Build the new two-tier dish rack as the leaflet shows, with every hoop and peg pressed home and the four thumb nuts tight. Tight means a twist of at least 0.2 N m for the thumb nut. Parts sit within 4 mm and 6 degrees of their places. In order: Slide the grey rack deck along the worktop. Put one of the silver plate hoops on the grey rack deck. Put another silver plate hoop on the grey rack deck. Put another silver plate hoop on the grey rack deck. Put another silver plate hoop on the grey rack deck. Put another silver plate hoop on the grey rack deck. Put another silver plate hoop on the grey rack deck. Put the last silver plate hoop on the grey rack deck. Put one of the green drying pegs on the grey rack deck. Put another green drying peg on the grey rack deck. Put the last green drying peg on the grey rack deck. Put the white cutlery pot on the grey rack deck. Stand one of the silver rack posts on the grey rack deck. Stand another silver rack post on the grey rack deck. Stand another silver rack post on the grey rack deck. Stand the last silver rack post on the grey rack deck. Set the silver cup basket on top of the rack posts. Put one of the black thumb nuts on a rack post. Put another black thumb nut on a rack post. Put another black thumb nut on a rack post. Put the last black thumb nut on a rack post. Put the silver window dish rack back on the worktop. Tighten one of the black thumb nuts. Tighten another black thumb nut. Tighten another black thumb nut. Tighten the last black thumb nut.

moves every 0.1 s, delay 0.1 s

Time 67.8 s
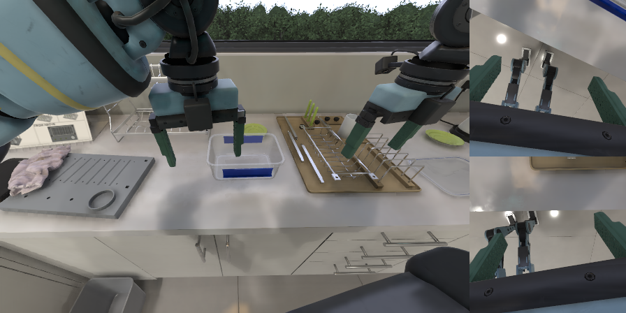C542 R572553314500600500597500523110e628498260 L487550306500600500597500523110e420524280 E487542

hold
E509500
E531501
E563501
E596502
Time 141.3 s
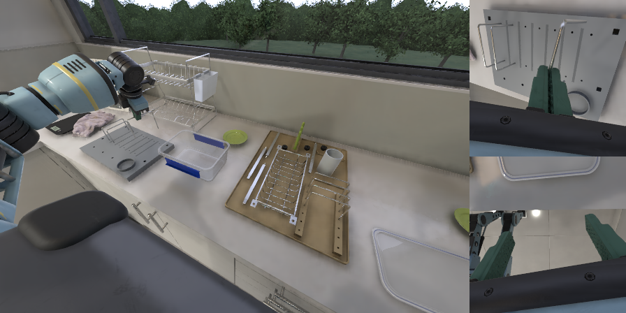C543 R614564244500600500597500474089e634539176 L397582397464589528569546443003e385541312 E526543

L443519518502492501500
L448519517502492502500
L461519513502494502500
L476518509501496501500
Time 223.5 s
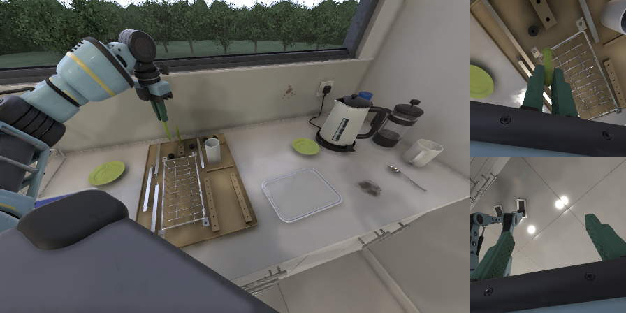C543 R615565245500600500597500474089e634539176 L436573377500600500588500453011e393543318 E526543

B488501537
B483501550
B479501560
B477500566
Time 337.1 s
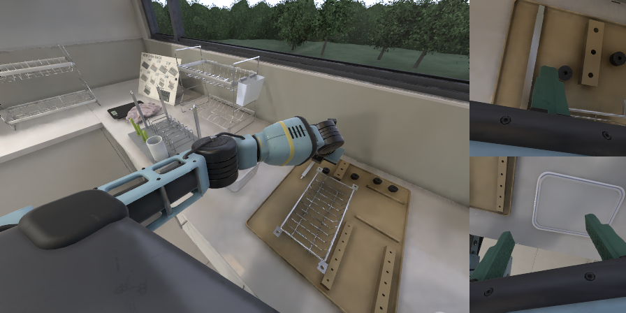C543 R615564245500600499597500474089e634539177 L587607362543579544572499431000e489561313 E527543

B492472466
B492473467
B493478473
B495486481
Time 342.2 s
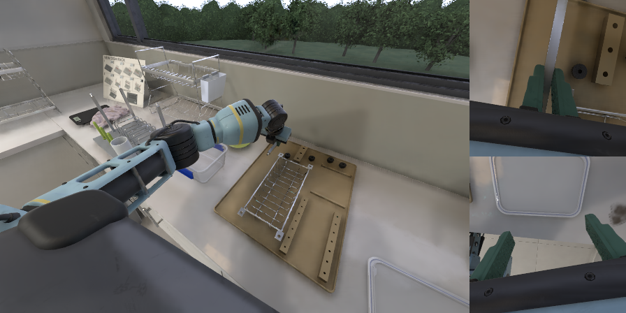C543 R615565245500600500597500474089e634539176 L547608388529587541582500442011e464562327 E526543

hold
L498499501501500501500
L489496506503503504500e493493503
L478491511505506508500e486489506
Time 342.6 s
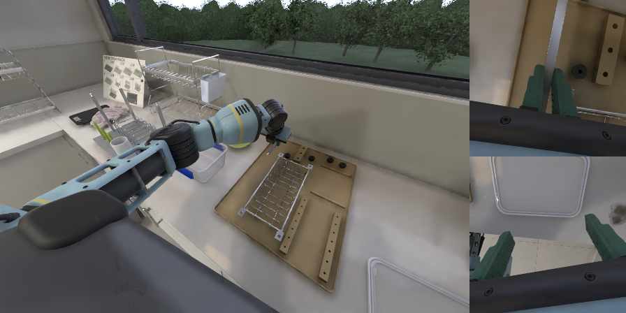C543 R615565245500600500597500474089e634539176 L547608388528586541582501442011e464562327 E526543

L465486516508508513500
L455484519510510518500
L451481520510511519500
L451483518508511518500
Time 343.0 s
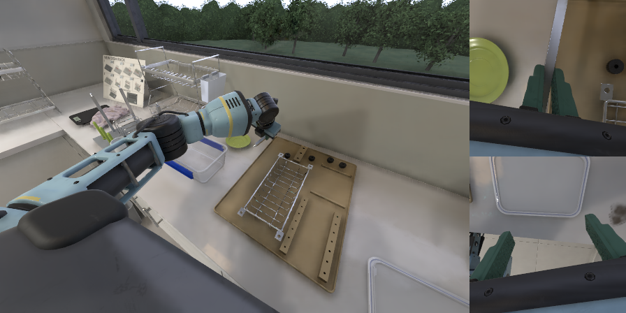C543 R615565245500600500597500474089e634539176 L532602395517585549572523434011e456557330 E526543

L452484516507510518500e472485505
L453484513506509518500e473484503
L453484510505509519500e474486502
L453484509504509519500e473488500
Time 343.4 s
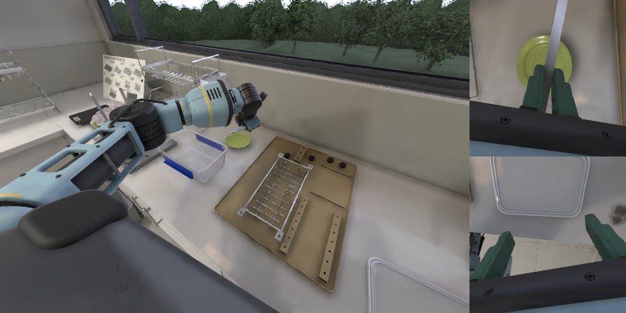C543 R615565245500600500597500474089e634539176 L511595402502582557551548428011e443551332 E526543

L451485508504508519500e472488499
L449482507503508520500
L450483504501508520500
L452482502501507519500
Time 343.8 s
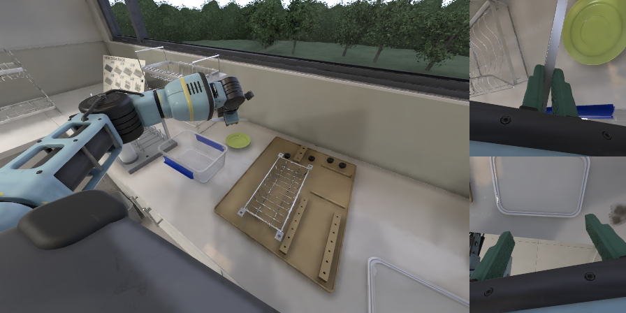C543 R615565245500600500597500474089e634539176 L489588405486577562524564426011e430545332 E526543

L451481500500507520500
L448479498499507521500
L450480496498506520500e472485491
L453483494497505518500
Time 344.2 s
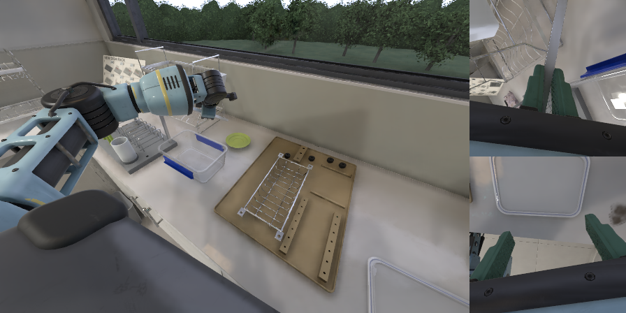C543 R615565245500600500597500474089e634539176 L467580405471570565494566425011e417540329 E526543

L452482491495505519500
L449481488494505520500
L451482486494505519500
L455484485494505518500
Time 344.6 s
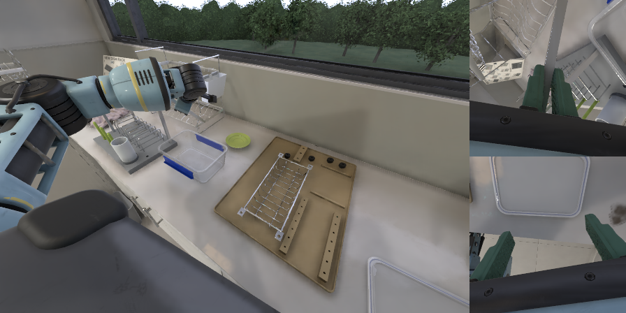C543 R615565245500600500597500474089e634539176 L445572401456564563469556423011e404536324 E526543

L459488485493504517500
L462494484493503516500
L462507480491503515500
L460518476489503516500
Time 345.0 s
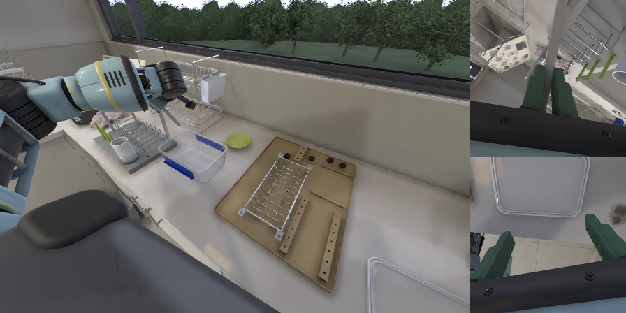C543 R615565245500600500597500474089e634539176 L426567395445557560452537421011e393535317 E526543

L458527472488503517500
L459530471488503516500
L469529476490502512500
L480525485494501508500
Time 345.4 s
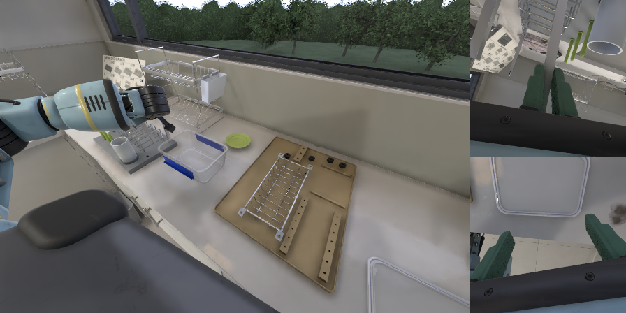C543 R615565245500600500597500474089e634539176 L408577383434552554442509419011e382541309 E526543

L491515493497501504500
L498505498
hold
hold
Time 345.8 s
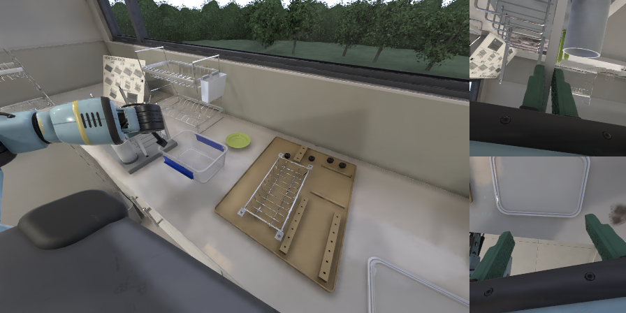C543 R615565245500600500597500474089e634539176 L402584378431550552440500420011e379543306 E526543

L500502502e501495502
L500505503e501497501
L501503502
hold
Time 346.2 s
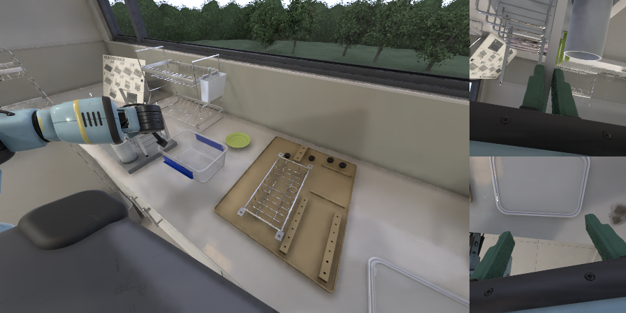C543 R615564245500600500597500474089e634539176 L402585379431551552440500420011e379542306 E526543

hold
hold
L500503500
L499507501
L499508501
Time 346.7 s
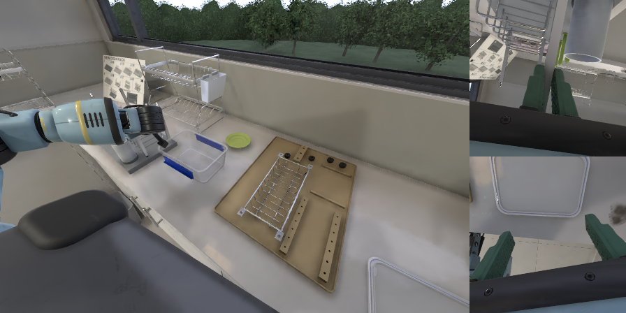C543 R615565245500600500597500474089e634539176 L402586379431551552440500420011e379542306 E526543

L500506500501501500500
L500504500
hold
hold
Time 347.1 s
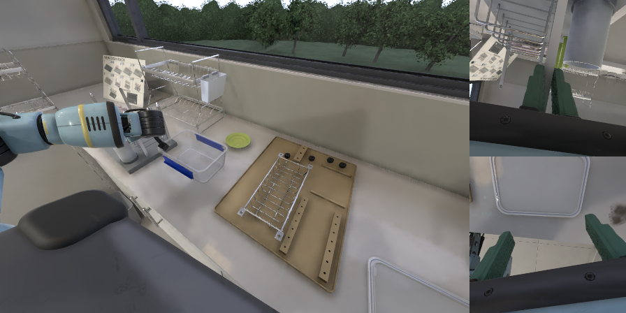C543 R615565245500600500597500474089e634539176 L402589379432550553439501421011e379543306 E526543

L500503500500500501500
L499507500
L499508500
L499506500
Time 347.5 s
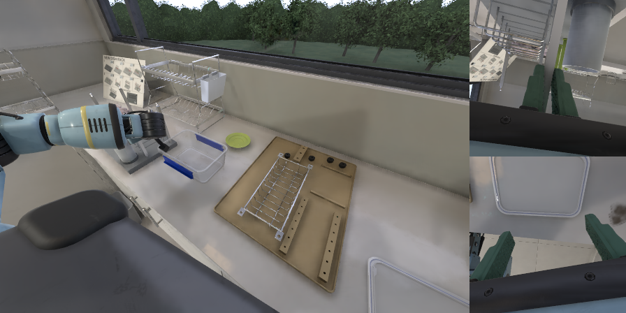C543 R615565245500600500597500474089e634539176 L402591379431550553439500421011e379543307 E526543

L500504500
hold
hold
hold
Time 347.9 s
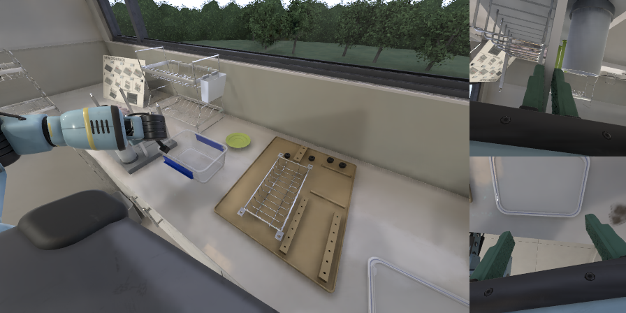C543 R615565245500600500597500474089e634539176 L402592379431550553439500421011e380544307 E526543

L499501501500500500517
hold
L499500500
hold
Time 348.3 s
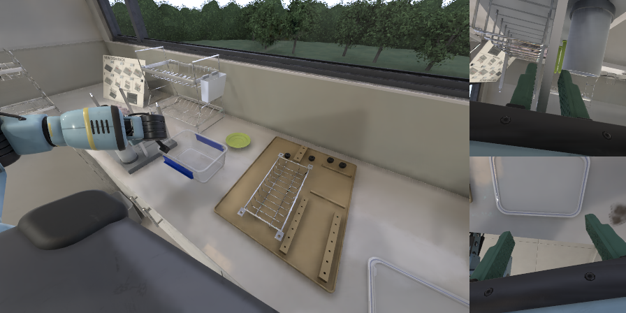C543 R615565245500600500597500474089e634539176 L402592380431550553439500420028e380544307 E526543

hold
hold
hold
hold
hold
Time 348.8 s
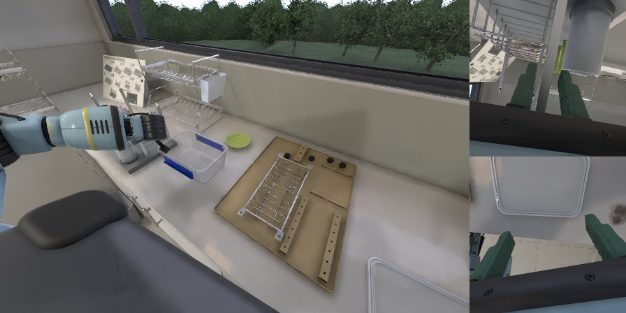C543 R615565245500600500597500474089e634539176 L402592379431550553439500420028e380544307 E526543

L508489494
L515476490
L511459492
L504448496499500500494
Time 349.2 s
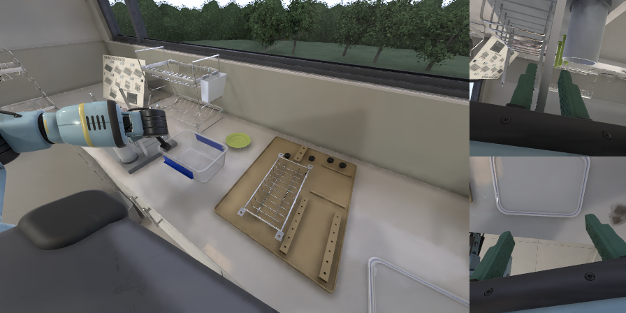C543 R615565245500600500597500474089e634539176 L406584377431550553439500421028e380543307 E526543

L509458496494502499500
L520477496490504498500e508486508
L530494495487507498500e514487513
L537506493485509497500e516490514
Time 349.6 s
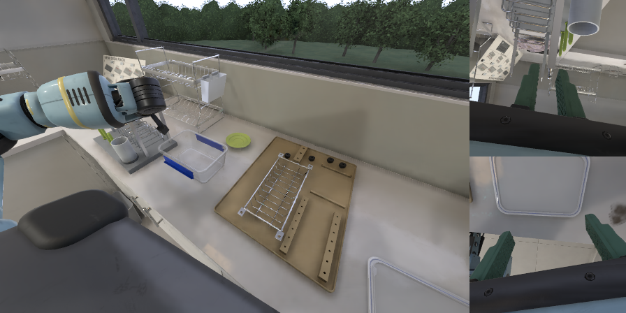C543 R615565245500600500597500474089e634539176 L413569375435557550435494424022e381538308 E526543

L544513490483512496500e519492515
L549514488481514495500e521492516
L550514487481514494500e522494516
L547514488483514494500e521495514
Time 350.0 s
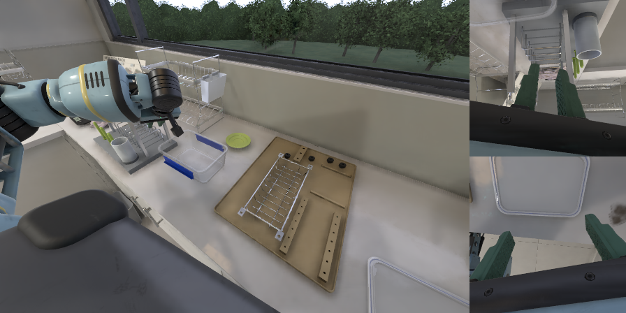C543 R615565245500600500597500474089e634539176 L433575370448573544422479442022e389534314 E526543

L544513489484514494500e519496512
L543512490484514494500e520497512
L547513488484515493500e524499513
L552514487483517492500e525501513
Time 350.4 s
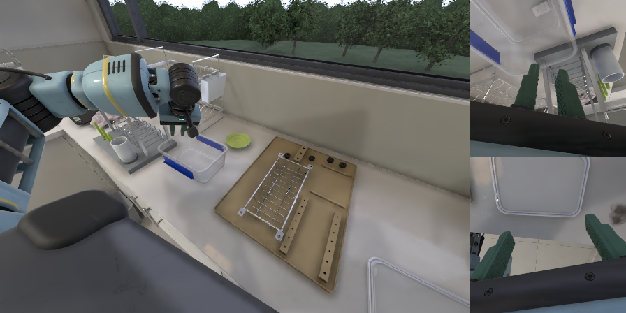C543 R615564245500600500597500474089e634539176 L452580365464587533409475466022e399532320 E526543

L555514488484519491500e525501512
L555515488485519490500e527504512
L552513488486518490500e524505510
L548511488488517490500e521506508
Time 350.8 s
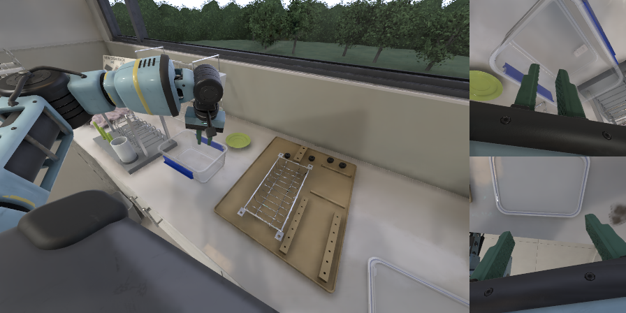C543 R615565245500600500597500474089e634539176 L477586359483597518401483498022e411532326 E526543

L544510488490516489500e520508507
L543511488491516489500e518511506
L548512487490518488500e525512507
L554513486490520487500e530513507
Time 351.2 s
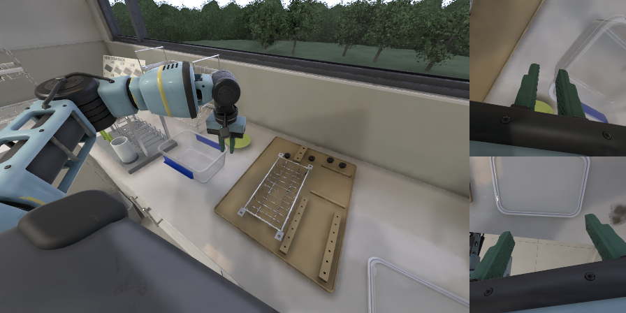C543 R615565245500600500597500474089e634539176 L497591354502600504403501525022e421536330 E526543

L553512486491519487500
L547510487492517487500
L536508491494514489500
L525506494497510492500
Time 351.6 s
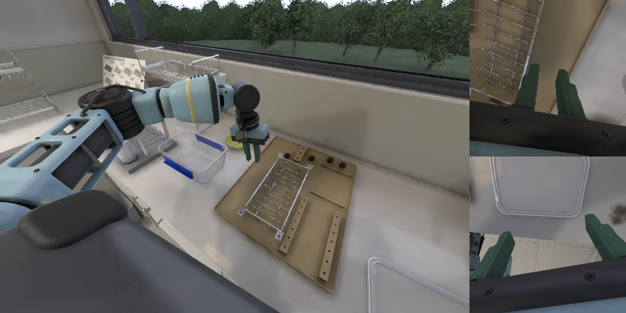C543 R615565245500600500597500474089e634539176 L519596348520597487416524549022e433543332 E526543

L513502497499505495500
hold
hold
hold
